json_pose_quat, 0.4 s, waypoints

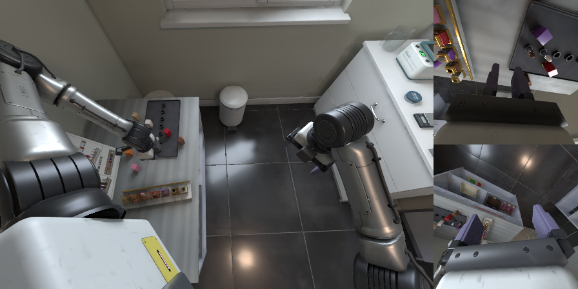R 492 19 382, 0 0 -100, 0 -100 0, 94. L 165 428 130, 0 0 -100, 59 81 0, 26. Base. Camera 198 45 856, 26 30 -92, 76 -65 0
{"right": {"position": [0.492, 0.019, 0.382], "rotation": [0.000, 1.000, 0.000, 0.000], "gripper": 0.094}, "left": {"position": [0.165, 0.428, 0.130], "rotation": [0.002, 0.312, 0.950, -0.001], "gripper": 0.026}, "base": [0.000, 0.000, 0.000]}

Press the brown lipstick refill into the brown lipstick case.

{"right": {"position": [0.493, 0.018, 0.382]}, "left": {"position": [0.191, 0.484, 0.098], "rotation": [-0.001, 0.328, 0.945, 0.000]}}
